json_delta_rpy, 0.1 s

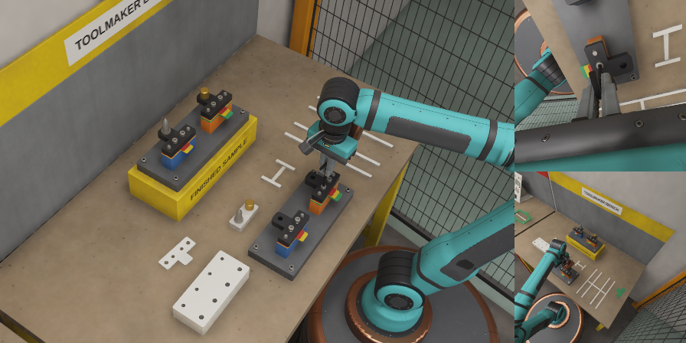R 333 39 164, -3 -2 -100, 97 -24 -2, 6. Camera 147 1043 1292, 22 -62 -76, -91 -41 7

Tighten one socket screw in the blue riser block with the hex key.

{"arm": {"position": {"x": -0.1, "y": -1.0, "z": 1.8}, "grip": 0.00}}
